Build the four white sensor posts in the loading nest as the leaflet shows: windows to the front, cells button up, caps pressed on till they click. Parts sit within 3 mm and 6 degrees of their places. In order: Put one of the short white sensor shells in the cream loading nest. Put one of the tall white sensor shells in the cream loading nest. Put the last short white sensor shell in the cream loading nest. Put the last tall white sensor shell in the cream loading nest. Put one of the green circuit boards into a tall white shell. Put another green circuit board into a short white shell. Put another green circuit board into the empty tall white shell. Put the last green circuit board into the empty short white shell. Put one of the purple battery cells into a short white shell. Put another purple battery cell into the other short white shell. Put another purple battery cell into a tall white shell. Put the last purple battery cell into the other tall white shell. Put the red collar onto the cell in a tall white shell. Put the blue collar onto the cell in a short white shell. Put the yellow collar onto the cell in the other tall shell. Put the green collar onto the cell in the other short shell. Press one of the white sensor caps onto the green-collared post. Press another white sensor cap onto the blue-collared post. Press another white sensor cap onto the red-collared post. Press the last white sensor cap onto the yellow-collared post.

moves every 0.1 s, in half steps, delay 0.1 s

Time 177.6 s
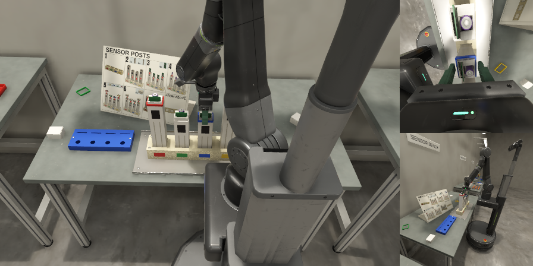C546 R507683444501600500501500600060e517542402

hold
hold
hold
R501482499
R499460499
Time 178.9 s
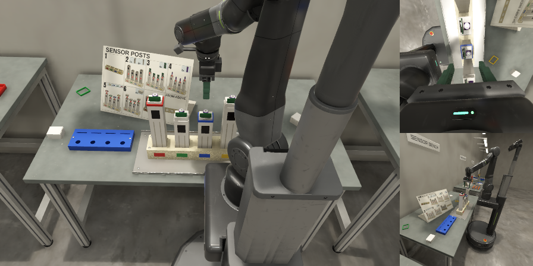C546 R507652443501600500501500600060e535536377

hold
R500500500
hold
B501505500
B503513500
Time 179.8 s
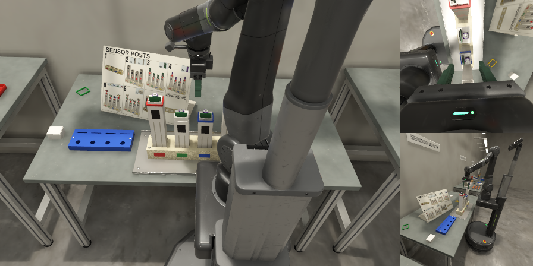C546 R498652445501600500501500600060e526536379

B512553500
B513558500
B513561501
B514564501
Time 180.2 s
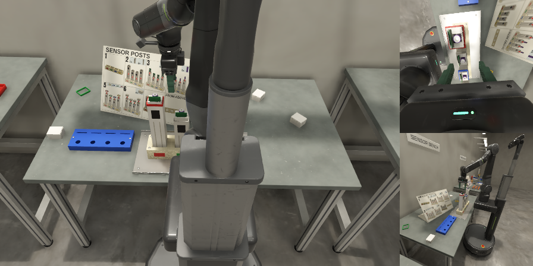C546 R475652451501600500501500600060e503536384

B515565501
B514565501
B514564501
B513561500
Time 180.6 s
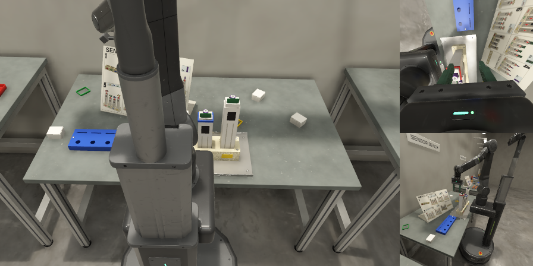C546 R445652457501600500500500600060e474536391

B512556500
B511550501
B510544501
B508537500
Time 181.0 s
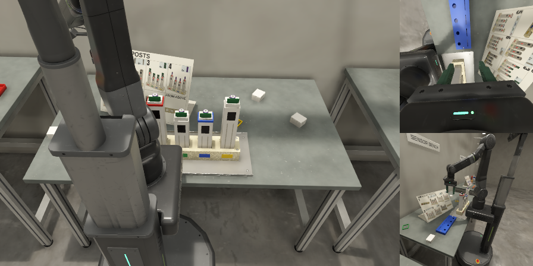C546 R420652463501600500500500600060e449536396

B506528500
B505519500
B503510500
hold
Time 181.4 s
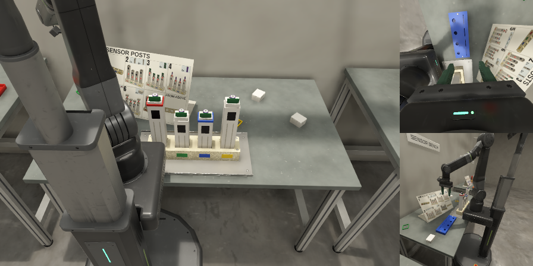C546 R407652466501600500500500600060e436536399

hold
hold
hold
hold
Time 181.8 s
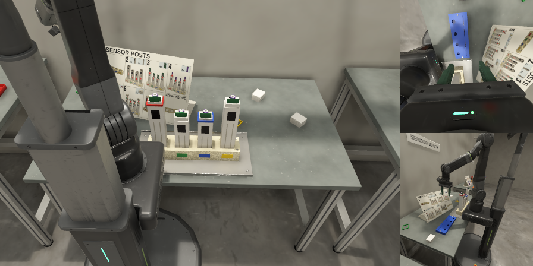C546 R406652466501600500500500600060e435536399

hold
R520506503500502500513
R541512506500506500500
R568522513500510500500
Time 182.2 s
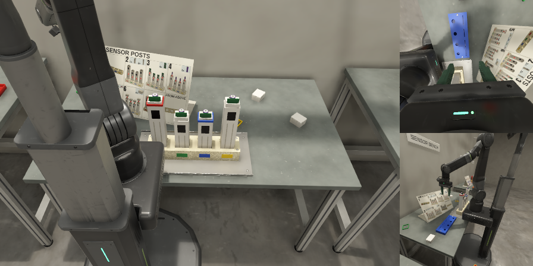C546 R408652466501600500501500600060e435536400

R591532518500512500500
R608542521500514500500
R616548521500516500500
R619548521501518499500
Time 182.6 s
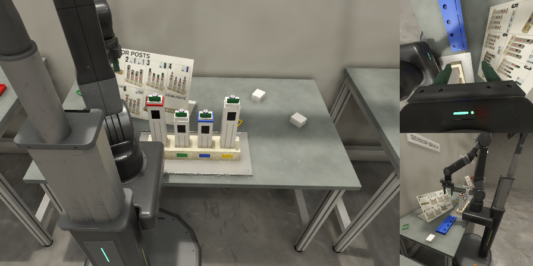C546 R427659470500600500510500600073e435536404

R619546521501518499500
R618542520501516499500
R618542520500516497500
R618546520500516497500
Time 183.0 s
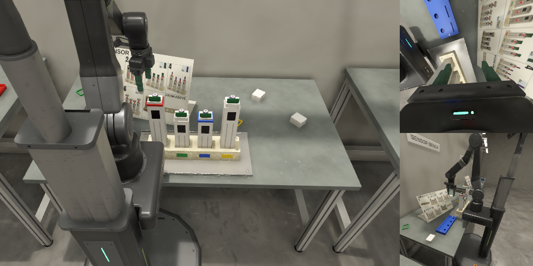C546 R453669474500600500523500597073e438538419

R618550522501516499500
R621550525501518499500
R625550526500518497500
R622554524500516497500
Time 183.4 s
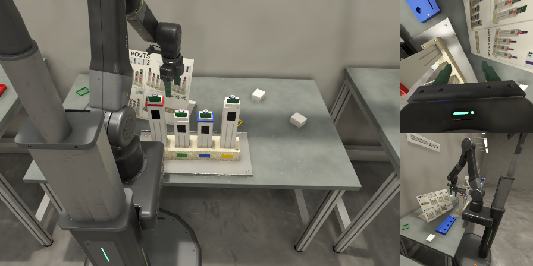C546 R479680479500600500535500594073e451545436

R616560521501516499500
R615562520501516499500
R615564520501516499500
R608570521501514499500
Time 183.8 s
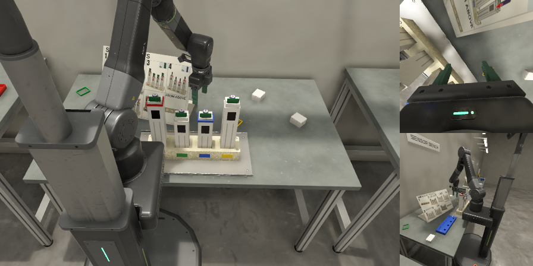C546 R506693484499600500547501588073e469556450

R601578520499514499500
R594584518499514499500
R586586514501512499500
R574576513501510499500
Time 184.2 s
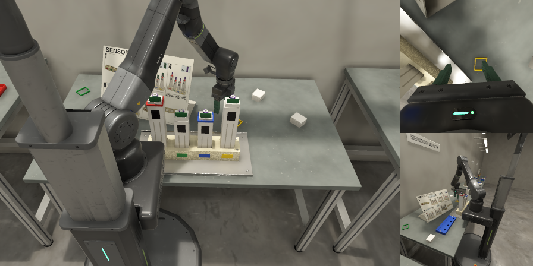C546 R529711488499600499556502583073e488574460

R560562513501510499500
R541546512
R527530507501504499500
R517516503
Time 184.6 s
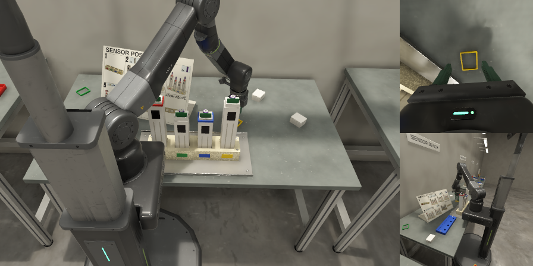C546 R542725491499600499562501579073e499589465

R510508498501502499500
hold
hold
R499498499
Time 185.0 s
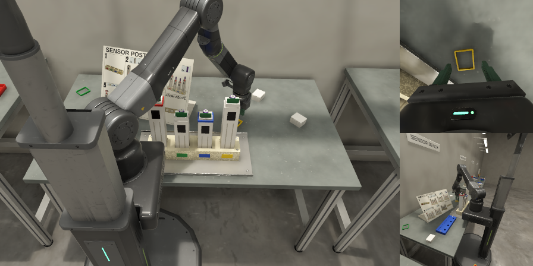C546 R545728491499600500563500578073e501592465

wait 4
R496498499
hold
hold
hold
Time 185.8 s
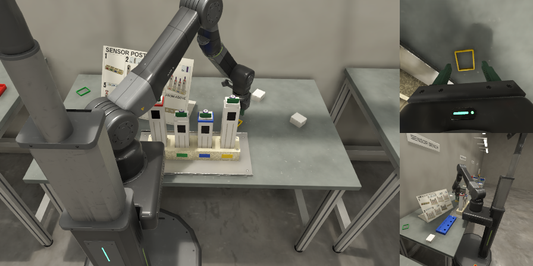C546 R545728491500600500563500578073e501591465

R493506499500498500500
R489514500500496500500
R492520500
R497520500500498500463
R499514499
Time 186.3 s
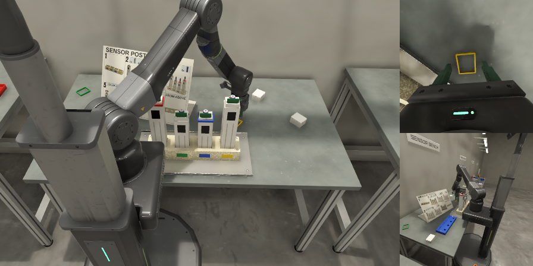C546 R544731491499600500562501579073e501593467

R497508497
hold
R499498499
hold
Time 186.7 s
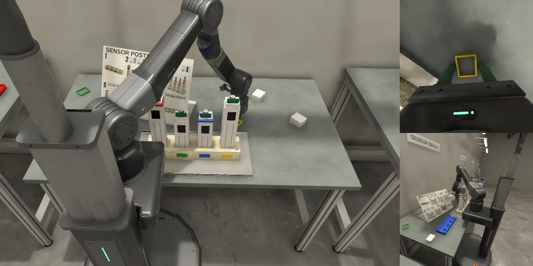C546 R543733491499600500561501579049e502595468

hold
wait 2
R497480494
R494458489499498499500
R493432479499492499500
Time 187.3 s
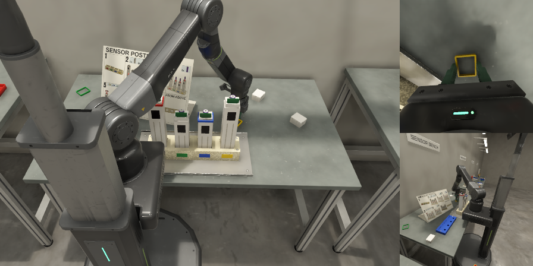C546 R543732491499600500561501579046e501594467

R491410472497488500500
R490388462494486500500
R487376459494484500500
R487374459496484499500
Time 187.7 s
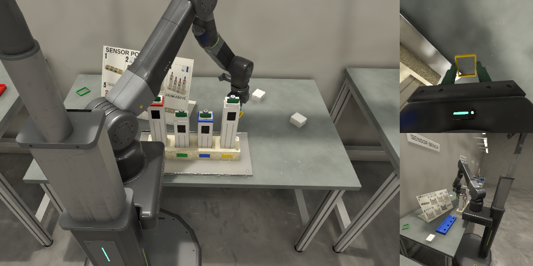C546 R542713485500600497554502584046e496578459

R488378461493484499500
R488378458493484499500
R488376455494484500500
R487376454494484500500
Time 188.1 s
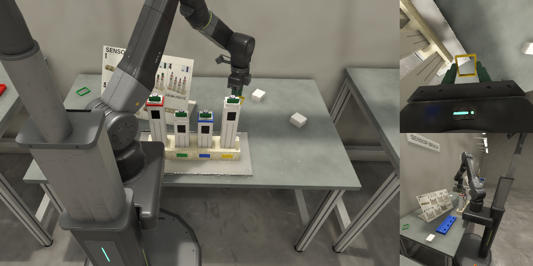C546 R539685476502600494543505590046e484560445

R485380452493484499500
R488390452494484497500
R491406449494482497500
R489438442493478499500
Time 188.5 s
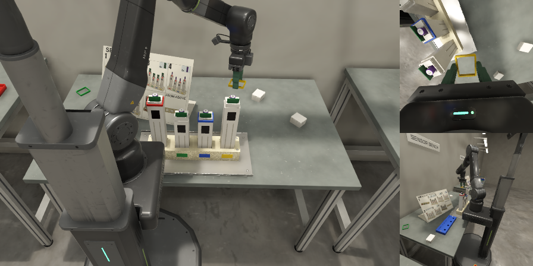C546 R536659466504599491532507594046e472547429

R485468435491474497500
R483492431490472496500
R481506431491474494500
R485516449494480497500
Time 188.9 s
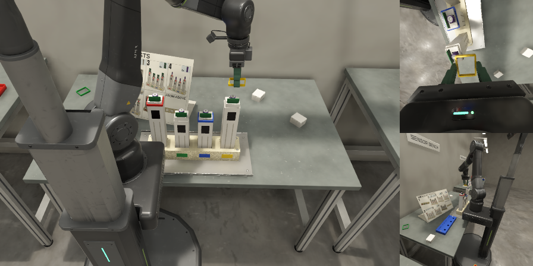C546 R534651452509599486513513598046e464541419

R490520470497488497500
R494518486499494499500
R496510493
R496504496
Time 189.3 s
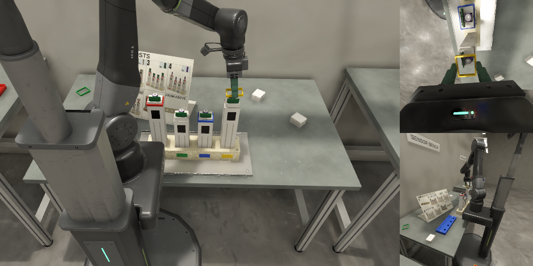C546 R531655444512598485503515599046e462540416

hold
hold
hold
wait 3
R499502499
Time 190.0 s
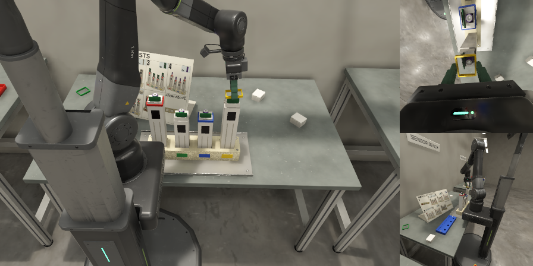C546 R531655444512598485503515599046e462540416

R497506500
R496508501
R496510501
R496510501500498500500
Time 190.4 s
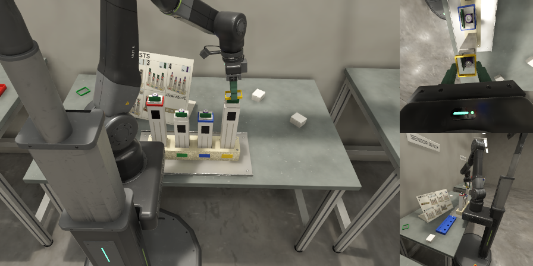C546 R531657444512598485503515599046e463541417

R496508501
R494508500
R494506500
R493502502499498499500
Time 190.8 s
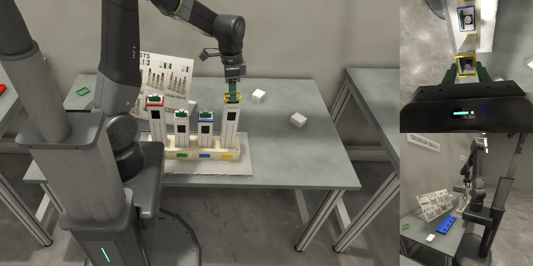C546 R530659444512598485502515599046e463541418

R494502503493498493500
R496504501490498490500
R501504499493498493500
R504502493
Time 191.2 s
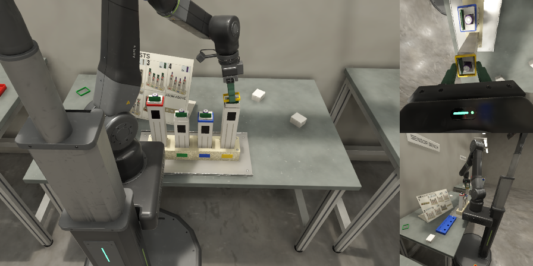C546 R530660445517596480501520598046e463541419

R506502491499500504500
R504504493499500516500
R503506497499502527500
R500506500506502525500
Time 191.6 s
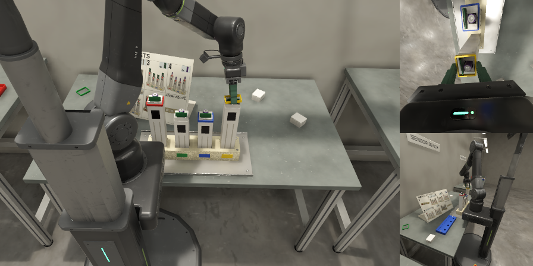C546 R531661443509597479500521598046e466542420

R497506500516504513500
R494504497523504503500
R494504497525502500500
R499508499523502500500
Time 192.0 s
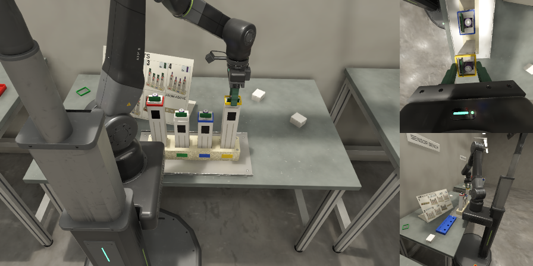C546 R531662443500600492500508600046e469543419

R500510503514500500500
R497510503
R497506503
hold
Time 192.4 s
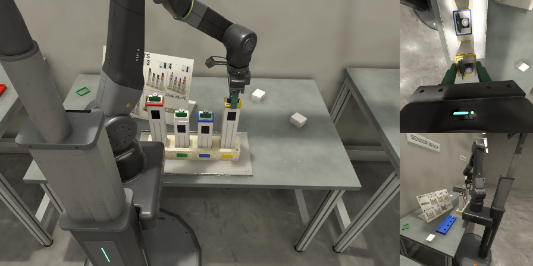C546 R531665444500600500501500600046e469542417

hold
hold
R499500499500500500514
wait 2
R497498500
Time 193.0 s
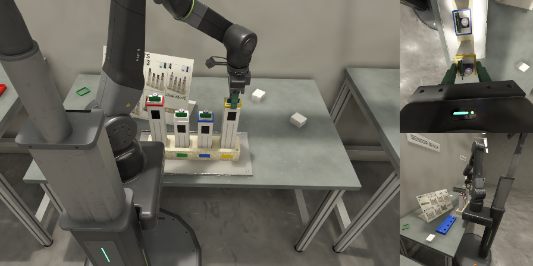C546 R531665444500600500501500600056e469543417

hold
hold
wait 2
R497482497
R497464497
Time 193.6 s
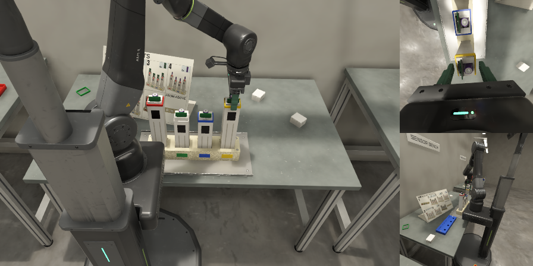C546 R531665444500600500501500600060e469542417

R493450502500498500500
R483446509500496500513
R456462522500494500500
R431486536500492500500
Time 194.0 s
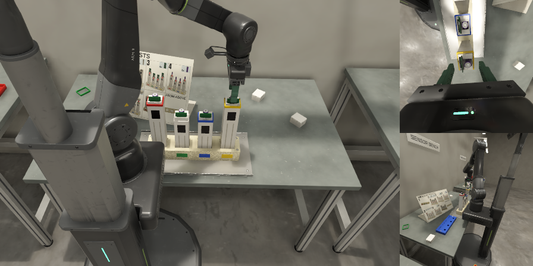C546 R529655445500600500499500600060e463540413

R409508548500490500500
R393520555500486500500
R385522558500486500500
R385522558501486501500
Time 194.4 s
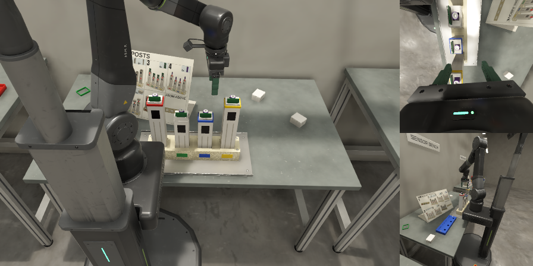C546 R511655455501600500491500600073e453538411

R388522558501484501500
R386522557501484501500
R381526557501486501500
R378530554501486501500
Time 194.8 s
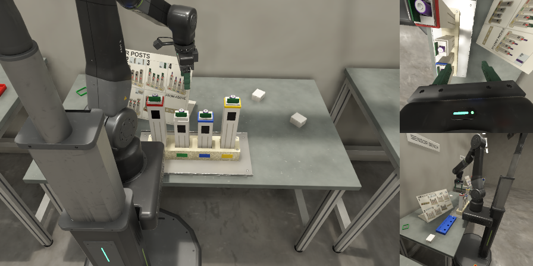C546 R486660468501600500479500598073e446538414

R378530548500484503500
R379526544500484503500
R380524546501484501500
R380524546501486501500
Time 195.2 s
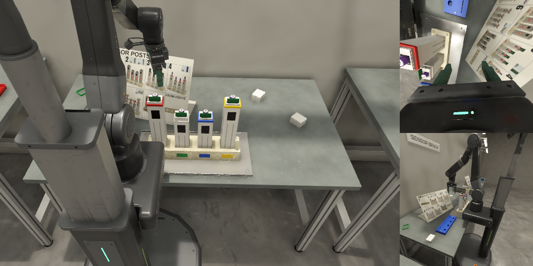C546 R459667479501600500468501595073e440539421

R382524547501486501500
R383524548500484503500
R383524551500484503500
R385524555501486501500
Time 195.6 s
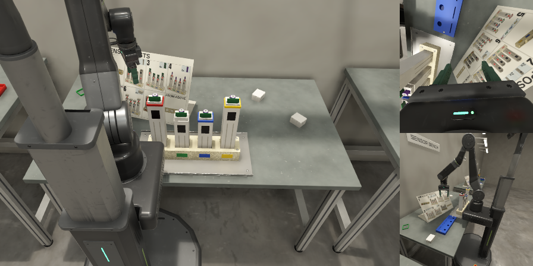C546 R433672490501600500457501590073e430542431

R385524558501486501500
R386526560500484503500
R391526558500484503500
R392526557501484501500
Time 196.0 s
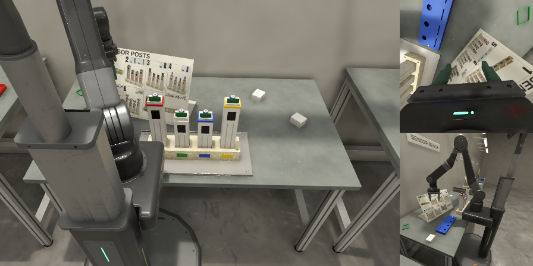C546 R407677503501600500447501585073e417550442

R393532558501486501500
R396542561501486501500
R402554566501486501500
R408564569501486501500
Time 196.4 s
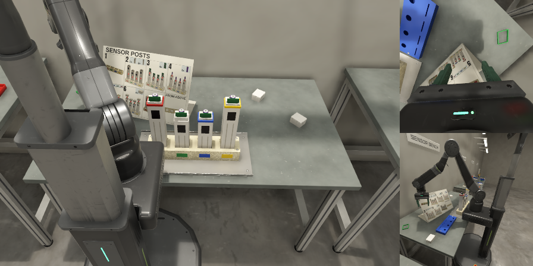C546 R383685516501600500438501578073e402561453

R419576566500488503500
R432586562500490503500
R441596555501490501500
R448600547501492501500
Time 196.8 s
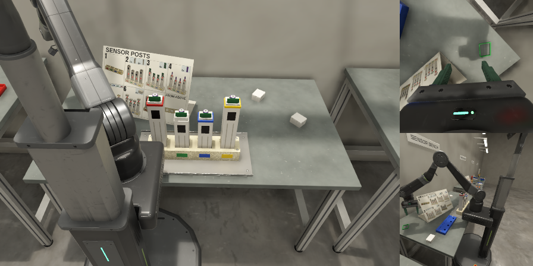C546 R364702531501600499431501572073e389581467

R458590540501494501500
R468574536501494501500
R478552529
R486536517501496501500
